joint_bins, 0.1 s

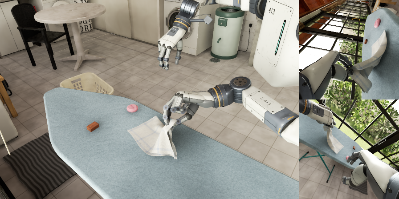R joints 81 70 -84 130 70 -51 25, 400 -129 1040, 6 5 -100, 76 64 8, 51, tips 15 14 124, 24 80 126, 7 80 125, -10 40 66, -22 39 60. L joints 28 53 -69 133 -32 -77 44, 442 169 993, 65 44 -62, -75 50 -44, 0, tips 16 -42 123, 23 -56 125, 7 -55 125, -10 -43 56, -22 -42 51. Torso joints 643. Camera 516 680 1440, -2 -82 -57, -100 6 -5

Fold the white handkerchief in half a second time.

128 128 128 128 128 128 128 137 128 128 128 128 128 128 128 128 128 128 128 128 128 128 128 135 128 127 128 139 133 113 1 128 128 128 128 128 128 128 128 128 128 128 128 128 128 128 128
